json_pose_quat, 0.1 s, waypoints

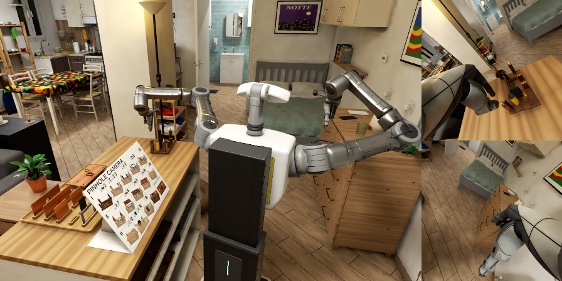R 545 -238 327, 0 0 -100, 100 0 0, 104, tips 9 -10 133, 25 112 135, 7 113 135, -11 113 131. L 307 730 192, 7 3 -100, -86 -50 -8, 3, tips 16 -37 134, 17 -65 136, 7 -47 80, -11 -43 71. Base. Camera -877 -262 808, 81 40 -42, 44 -90 0
{"right": {"position": [0.545, -0.238, 0.327], "rotation": [0.001, -0.707, -0.707, 0.001], "gripper": 0.104, "thumb": [0.009, -0.010, 0.133], "index": [0.025, 0.112, 0.135], "middle": [0.007, 0.113, 0.135], "ring": [-0.011, 0.113, 0.131]}, "left": {"position": [0.307, 0.730, 0.192], "rotation": [0.032, -0.866, 0.498, -0.023], "gripper": 0.003, "thumb": [0.016, -0.037, 0.134], "index": [0.017, -0.065, 0.136], "middle": [0.007, -0.047, 0.080], "ring": [-0.011, -0.043, 0.071]}, "base": [0.000, 0.000, 0.000]}

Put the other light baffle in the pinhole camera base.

{"right": {"position": [0.546, -0.238, 0.327]}, "left": {"position": [0.276, 0.743, 0.191], "rotation": [0.028, -0.884, 0.466, -0.019], "thumb": [0.017, -0.037, 0.134], "index": [0.016, -0.065, 0.135], "ring": [-0.011, -0.044, 0.071]}, "base": [0.000, 0.000, -0.001]}
